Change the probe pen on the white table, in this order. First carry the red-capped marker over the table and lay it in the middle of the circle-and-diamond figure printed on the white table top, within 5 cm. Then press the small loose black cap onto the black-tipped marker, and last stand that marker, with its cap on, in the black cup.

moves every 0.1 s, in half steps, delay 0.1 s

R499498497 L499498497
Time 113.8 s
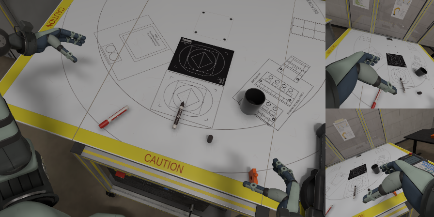C561 R560657293447545572583512554081t513490603i518589604m503590605r489590602e526612188 L442647380584552485498476403081t513510603i518411604m503411605r489410602e422584315

Lm500501500
Li498500500m500516499r500509501
Li496500500m500537488r500536496
Li496500500m501548468r502554473
Li497500500m502537463r502545457
Lm502517472r502523461
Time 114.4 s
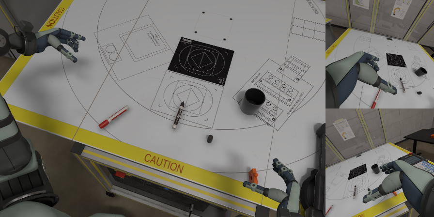C561 R560656293447545572583512554081t513490603i518589604m503590605r489590602e526612188 L442647380584552485498476403063t513510603i514411604m504459578r491463579e422584315

hold
Lm500502494r500501493
Lm500500496r500499496
Rm500499500 Lr500499497
Ri498500500m500484499r500491501
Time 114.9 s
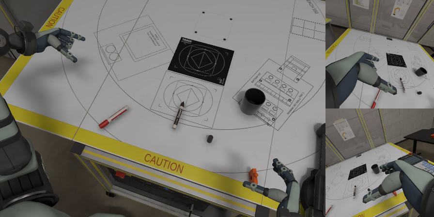C561 R560656293447545572583512554081t513490603i518589604m503589605r489590602e526612188 L442647380584552485498476403061t513511603i513411604m505463563r491467557e422584315

Ri496500500m500463488r500464495
Ri496500500m501452468r502446473
Ri497500500m502463463r502455456
Rm502483472r502478460
Rr501496477
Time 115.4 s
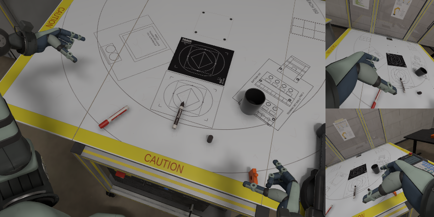C561 R560656293447545572583512554061t513490603i513589604m505537570r491533564e526612188 L442647380584552485498476403061t513511603i513411604m505463563r491466556e422584315

Rm500498494
Rm500500496r500501497
L504522506495498507500t500496501i500503501
Rr500500499 L513558517486492516500t500493501i500507501
L520584522480488525500t500490501i500510501
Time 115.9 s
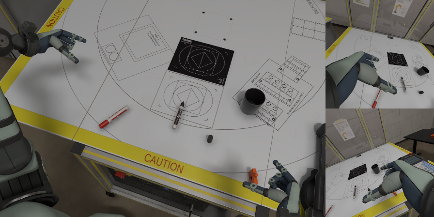C561 R560656292447545572583512554061t513489603i513589604m505537563r491534556e526612188 L443653382582556484502471404056t513507604i513414605m505463563r491466556e426586318

L522594514484488528500t500489500i500510500
L523594502488488528500t500489500i500510500
L522594491491486526500t500489500i500510500e591536518
L521594482495484526500t500489500i500511500e598542510
L521594478502480524500t500494500i500506500e598548499
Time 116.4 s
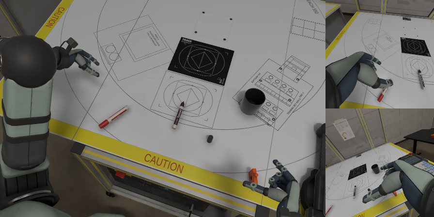C561 R560656293447545572583512554061t513489603i513589604m505537563r492534555e526612188 L449680383567573487522463410031t513491604i513431605m505463563r491466556e448595324

L520594475508478524500t500496500i500505500e601556490
L519592471512478521500t500498500e607568481
L518588468515476518500t500498500
L513582469519474518500t500498500i500504500m500500499r500500499
L511578470521472514500t500490499i500511499m500500498r500500498
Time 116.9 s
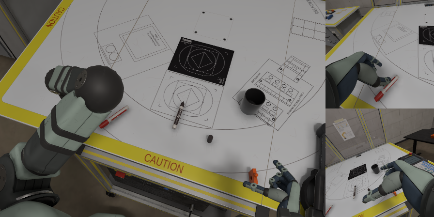C561 R560656293447545572583512554061t513489603i513589604m505537563r492534555e526612188 L454706376552585510548481414024t513486604i513436605m505463563r491466556e477615317

L510570472519474511500t500499500i500501500m500500499r500500499
L507546479515484505500m500500501e556592414
L502518490508492501500m500500501r500500501e504500476
Le478448520
Li499499500e468438535
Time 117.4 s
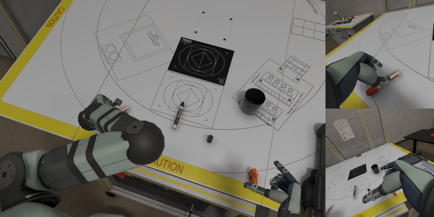C561 R560657292447544572583512554061t513489603i513589604m505537563r492534555e526612187 L456716372545586525559492420022t513485604i513437605m505463562r491466555e488629305

Le464440542
Le458444545
Le453448547
L500498500e448454549
Le445460552
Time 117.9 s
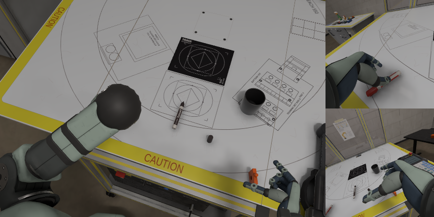C561 R560657293447544572583512554061t513489603i513589604m505537563r492534555e526612187 L456716373545586525559492420023t513485604i512437605m505463562r491466555e476613318

Le444468554
L499510496504496501500e484502533
L504534489511488506500
L507542486512486507500
L506524489508492503500
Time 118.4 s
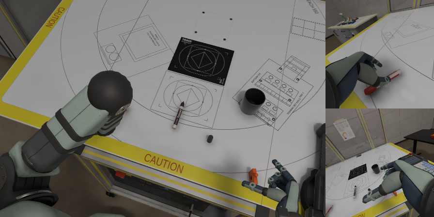C561 R560657293447545572583512554061t513489603i513589604m505537563r492534555e526612188 L457722371540585533565499424023t513485604i512437605m505463562r491466555e480621319

L498506495503496499500
hold
hold
hold
hold
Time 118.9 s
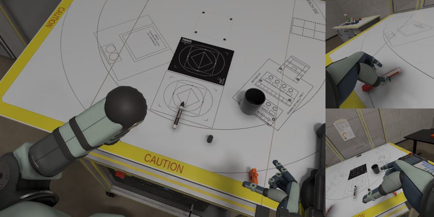C561 R560656293447545572583512554061t513489603i513589604m505537563r492534555e526612188 L456723371540585534566499425023t513485604i512437605m505463562r491466555e482623318

L501518503
L498536506502498501500
L498538506
L499532504t500498500i500501500
L497520501t500495500i500505500
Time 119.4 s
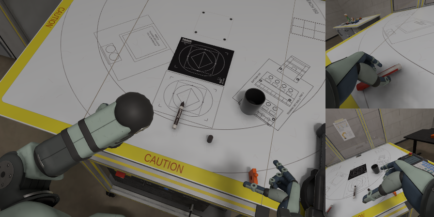C561 R560657293447545572583512554061t513489603i513589604m505537563r492534555e526612188 L457731372539585535567500425022t513485604i512437605m505463562r491466555e485633320

L498508499t500495500
L498502499t500495500i500505500
Lt500496500i500505500
Lt500496500i500505500
Lt500496500i501505500
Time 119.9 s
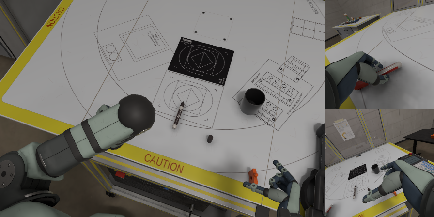C561 R560656293447545572583512554061t513489603i513589604m505537563r492534555e526612187 L457732372540585536567500425012t513478605i513444605m505463562r491466555e485634320

Lt500496500i501505500
Lt500496500i501505500
Lt500496500i500505500
Lt500498499i500503499
Lt500491497i501508497m500500499r500500499
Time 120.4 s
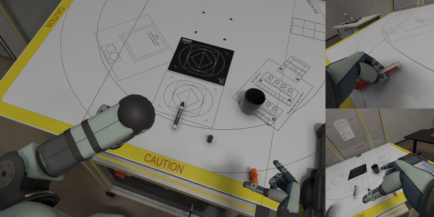C561 R560656293447545572583512554061t513489603i513589604m505537563r492534555e526612188 L457732372540585536567500425007t513475605i513449606m505463562r491466555e485634320

Lt501485495i502514494m500500497r500500497
Lt502483494i503516494
Lm500500497
Lm500500497r500500498
Lr500500498
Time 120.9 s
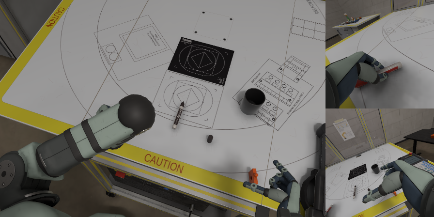C561 R560656293447545572583512554061t513489603i513589604m505537563r492534555e526612188 L457732372540585536567500425004t513473604i515450605m505463559r491466552e485634320

Lm500500497r500500498
Lr500500498
hold
Lt502485495i501516493m500500498r500499498
L496498499
hold
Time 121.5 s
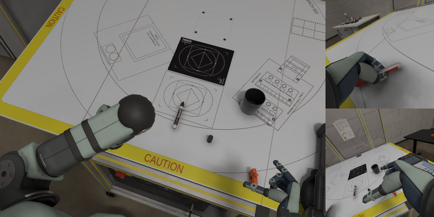C561 R560656293447545572583512554061t513489603i513589604m505537563r492534555e526612188 L457732372540585535567500425004t513473604i513450605m506463555r491466549e485634320

Lm500499498r500499498
hold
hold
L506478502
L518456504
L533448510501510498500
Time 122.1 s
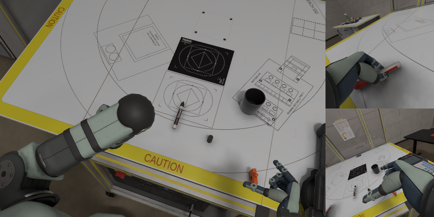C561 R560657293447545572583512554061t513489603i513589604m505537563r492534555e526612188 L458728373540585536567500425005t513473604i513450605m506462553r491465547e484628319

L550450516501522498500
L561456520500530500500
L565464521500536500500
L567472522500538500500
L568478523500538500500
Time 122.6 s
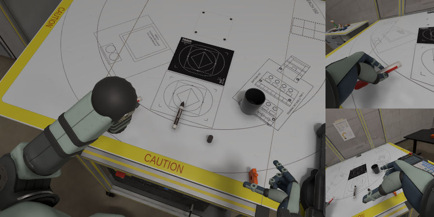C561 R560656293447544572583512554061t513489603i513589604m505537563r492534555e526612188 L473717377547585525546500411005t513473604i513450605m506462553r491465547e473612321

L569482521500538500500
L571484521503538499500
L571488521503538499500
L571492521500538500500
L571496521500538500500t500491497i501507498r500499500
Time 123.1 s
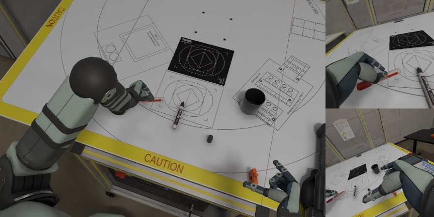C561 R560656293447545572583512554061t513489603i513589604m505537563r492534555e526612188 L493713383553585507513501401000t514466602i515458602m506462553r491465547e466609328

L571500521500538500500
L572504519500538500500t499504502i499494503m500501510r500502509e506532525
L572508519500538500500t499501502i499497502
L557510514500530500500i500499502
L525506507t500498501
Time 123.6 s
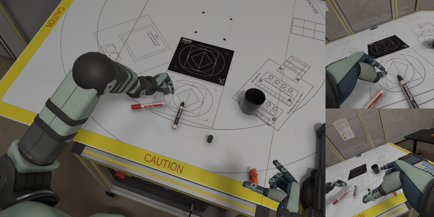C561 R560657293447545572583512554061t513489603i513589604m505537563r492534555e526612187 L514715389551585488477500403000t513468604i514454605m506463561r491467554e466617336

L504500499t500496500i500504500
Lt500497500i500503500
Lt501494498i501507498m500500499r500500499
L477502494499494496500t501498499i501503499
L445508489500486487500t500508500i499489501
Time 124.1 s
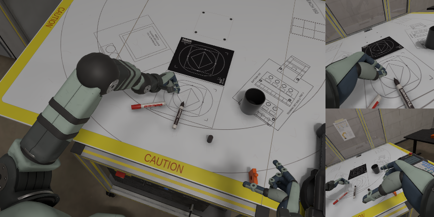C561 R560656293447545572583512554061t513489603i513589604m505537563r492534555e526612187 L515715389552585487475500403000t512466605i514457605m506463562r491466555e466618336

L426508486500480483500t500516500i498482501m500500501
L423506485498478482500t500517500i498480501r500500501
L425506484498478482500i499483499
L427506484500480483500i500492499
L424506486500480483500i500497499
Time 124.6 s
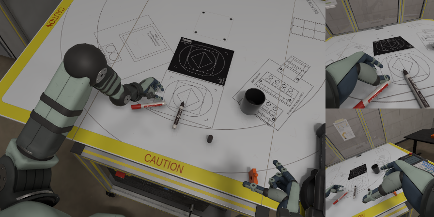C561 R560656293447545572583512554061t513489603i513589604m505537563r492534555e526612187 L496718385566575497493502400021t513483605i513437606m506463563r491467556e457617344

L425508484500480483500
L426514482500480483500e467542544
L428518482499482485500
L438520488500488489500
L450524491e450564546
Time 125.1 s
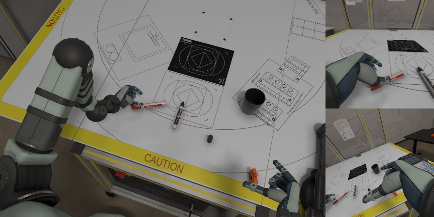C561 R560656293447545572583512554061t513489603i513589604m505537563r492534555e526612188 L477721381575566510512501401023t513485605i513436606m506463563r491466556e446629356

L467516492e455544531
hold
hold
L501498496
hold
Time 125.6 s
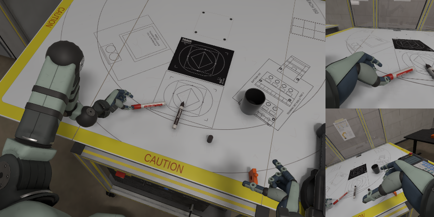C561 R560656293447545572583512554061t513489603i513589604m505537563r492534555e526612188 L471724381576564510512501401023t513485605i513436606m506463563r491466556e440635360

hold
hold
hold
hold
L498498495
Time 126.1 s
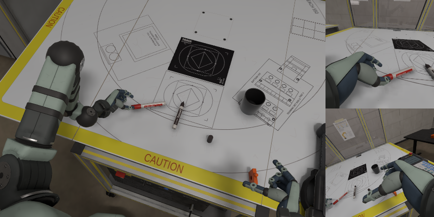C561 R560656293447545572583512554061t513489603i513589604m505537563r492534555e526612188 L471724381576564510512501401023t513485605i513436606m506463563r491466556e440635360

hold
hold
L510514497
L518530496500498500500
L518536496
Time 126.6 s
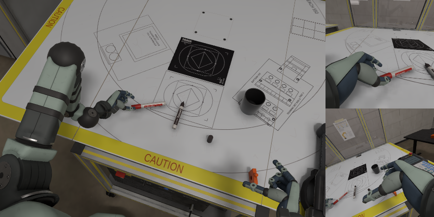C561 R560656293447545572583512554061t513489603i513589604m505537563r492534555e526612188 L474727380576564511513501401023t513485605i513436606m506463563r491466556e441637360

L514534497t500497500i500502500
L508522496t500494500i500506500
L501510496
L497504497t500495500i500506500
Lt500495500i500506500
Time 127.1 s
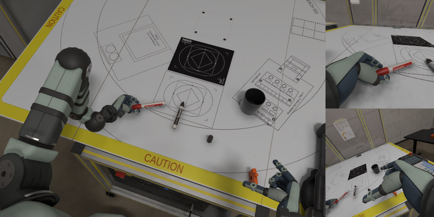C561 R560656293447545572583512554061t513489603i513589604m505537563r492534555e526612188 L476733380576564511513501401014t513479605i513442606m506463562r491466556e443642361

Lt500496500i500506500
Lt500496500i501506500
Lt500501500i501506500
Lt500494498i501507498m499500500r500500499
Lt501487496i502512495m500500497r500500498
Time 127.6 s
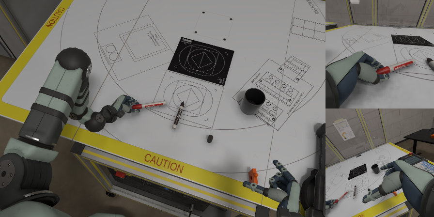C561 R560657293447545572583512554061t513489603i513589604m505537563r492534555e526612188 L476733380576564511513501401010t513478605i513448606m505463562r491466556e443642361

Lt501481494i502516493r500500497
hold
Lt501488497i501509497m500500497r500500498
Lt501493499i501505499r500500498
Lt501493498m500500497r500500498
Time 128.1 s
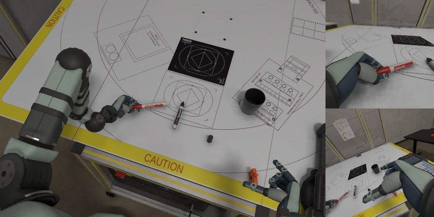C561 R560656293447545572583512554061t513489603i513589604m505537563r492534555e526612188 L476733380576564511513501401007t513475604i513449605m506463558r491466552e443642361

Lm500500497r500500498
Li501507498r500500498
hold
Lt500494499i501508498m500500498r500499498
L499494497
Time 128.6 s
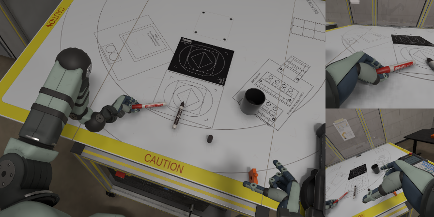C561 R560656293447545572583512554061t513489603i513589604m505537563r492534555e526612188 L476733380576564511513501401007t513475604i513448605m506463555r491466549e443642361

L503476499
L512454502500502500500
L535440510498514499500r500499499
L554436522499526497500
L573448535501532498500
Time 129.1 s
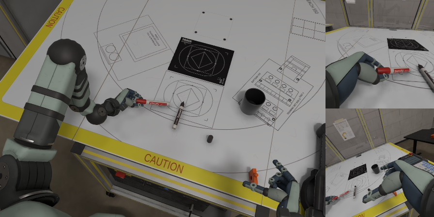C561 R560656293447545572583512554061t513489603i513589604m505537563r492534555e526612188 L483722383577564502503500400008t513475604i513448606m506463554r491465548e443627356

L589466543501536498500
L597490543501536498500t501492498
L595510543501536498500t501490497i501509497
L583528536499530497500t501488497i502511496r500499499e535566510
L566542528499522497500t501487496i502513495m500499499
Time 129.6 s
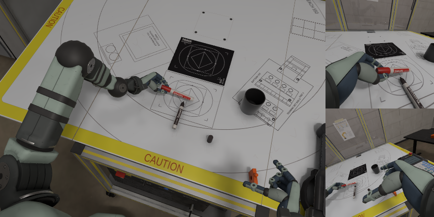C561 R560657293447545572583512554061t513489603i513589604m505537563r492534555e526612188 L508721394575562477471500404007t513475604i513449605m506463554r491464547e450633355

L543548516t501486496i502514495
L523548508t502484495i503515494
L508538503
L500526500t501489497i502510497
L499512497t501494498i500506498
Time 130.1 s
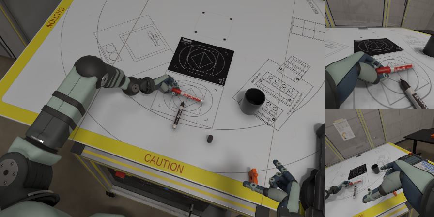C561 R560656293447545572583512554061t513489603i513589604m505537563r492534555e526612187 L515732397574562474466500406007t513475604i514449605m506462553r491464547e454646357

hold
hold
Lm500501501r500500501
hold
hold
L499502497t500497499i500503499
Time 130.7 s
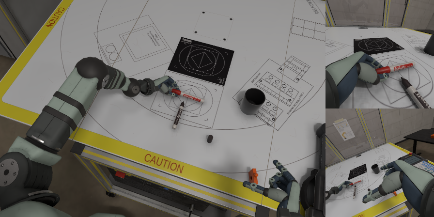C561 R560656293447545572583512554061t513489603i513589604m505537563r492534555e526612187 L515733397574562474467500406007t514475604i513448605m506463553r491464548e454647357

L499504497t500501500i500501500m500499499r500500499
Li500499500
L498500499
Lt500501500i500499500
L499498497i500499500
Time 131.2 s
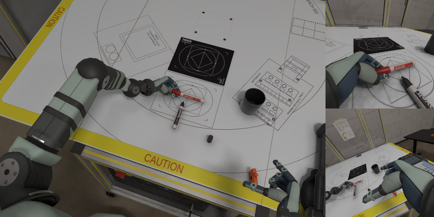C561 R560656293447545572583512554061t513489603i513589604m505537563r492534555e526612187 L515734397574562474467500406010t513477604i513447605m506462553r491464547e454648357

Lt500505500i500494500m500500501r500500501
L499494497t500509500i500488500m500502503r500501504
L498476493i500486499m500502506
L498458489500496500500t500505500i500493500m500502506r500501504
L498456482499482502500t500501500i500499500m500500505r500501504
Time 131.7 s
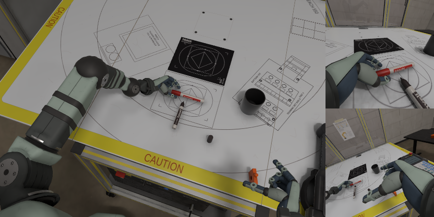C561 R560657293447545572583512554061t513489603i513589604m505537563r492534555e526612187 L515729397574562475468500405024t513485604i513434605m506464558r491465551e454643356

L497462478499468504500m499499504r500501504
L498468471498462506500r500501504
L497472467498462506500m500500502
L496476463499462504500m500500501
L496480463499462504500
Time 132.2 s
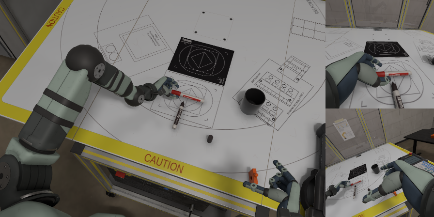C561 R560656293447545572583512554061t513489603i513589604m505537563r492534555e526612187 L515721390576564500501498400023t513485604i513436605m505463562r491466555e455626350

L497484461498464506500
L497486461498464506500e532496475
L497488461498462506500
L498490459499460504500
L496494458499460504500
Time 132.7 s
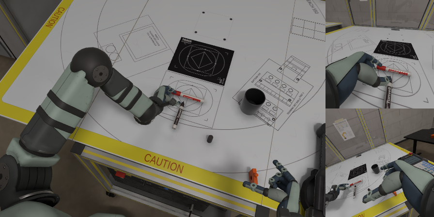C561 R560657293447545572583512554061t513489603i513589604m505537563r492534555e526612187 L514718380570568524535497406023t513485604i513436605m505463562r491466556e464625343

L496498458498460506500
L496500458499460504500
L495502460499460504500e557518442
L495504460498460506500e557514429
L498506459498462506500e552514425
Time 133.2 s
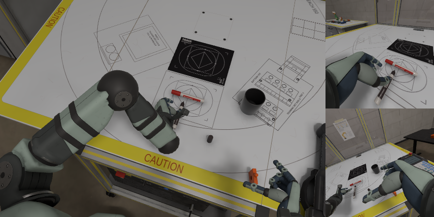C561 R560656293447545572583512554061t513489603i513589604m505537563r492534555e526612187 L512717370554571546567498426023t513485604i513436605m505463562r491466556e479628328

L497510461497462503500e545516427
L496512463497462503500e540524429
L498514465498462506500e534530434
L498518470498464506500e530536441
L499526474499468504500e526548458
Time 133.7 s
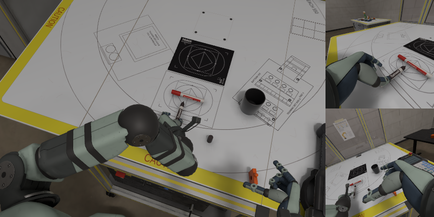C561 R560656292447544572583512554061t513489603i513589604m505537563r492534555e526612187 L512721360532573561589500454023t513485604i513436605m505463562r491466556e489634309

L499530480499472504500e519556477
L497520490497484501500e510534489
L496506499e504512495
L496500501500500500500e501504498
Le502508501
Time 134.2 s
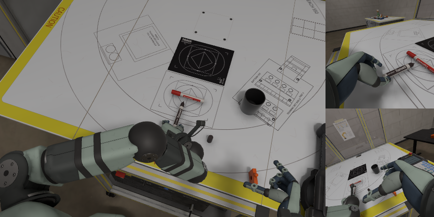C561 R560657292447545572583512554061t513489603i513589604m505537563r492534555e526612187 L512725358523574564594501466023t513485604i513436605m505463562r491466556e491641306

hold
hold
hold
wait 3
L497498503
hold
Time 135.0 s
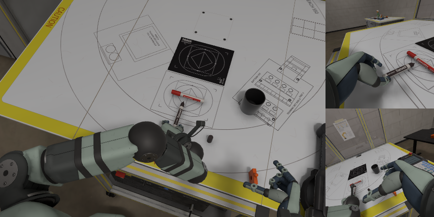C561 R560656292447544572583512554061t513489603i513589604m505537563r492534555e526612187 L512725358523574564594501466023t513485604i513436605m505463562r491466556e491641307

hold
hold
L502516511500498500500
L508532520
L507534517500498500500
L503526510
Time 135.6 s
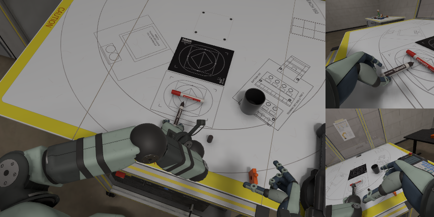C561 R560656292447544572583512554061t513489603i513589604m505537563r492534555e526612187 L513730361522574564594501467023t513485604i513436605m505463562r491466556e492648307

L499514502501500498500
hold
Lt499500500
Lt499499500i499501500
Lt500496500i500504500
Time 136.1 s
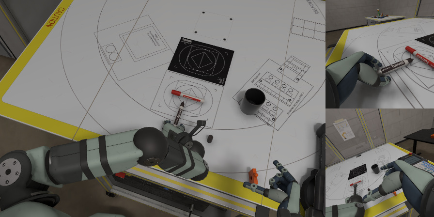C561 R560656292447545572583512554061t513489603i513589604m505537563r492534555e526612187 L513733361522574564594501467023t513485604i513436605m505463562r491466556e492650307

Lt500496500i500505500
Lt500496500
Lt500497500i500505500
Lt500497500i500504500
Lt500497500i500504500
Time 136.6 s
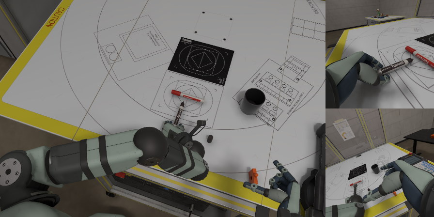C561 R560656292447544572583512554061t513489603i513589604m505537563r492534555e526612187 L514733361522574564594501467015t513480604i513442605m505463562r491466556e492650307

Lt499497500i500505500
Lt499497500
Lt499496500i500505500
Li500505500
L497500501t499496500i500505500
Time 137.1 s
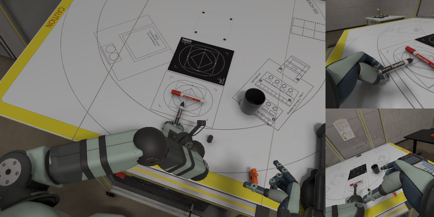C561 R560656292447544572583512554061t513489603i513589604m505537563r492534555e526612187 L514733361522574564594501467008t513476604i513448606m505463562r491466556e492650307

Lt499500500i500501500
Lt500494498i501507497m500500499r500500499
Lt501487496i502513495m500500497r500500497
Lt501483494i503516493
Lt501486496i502512496m500500497
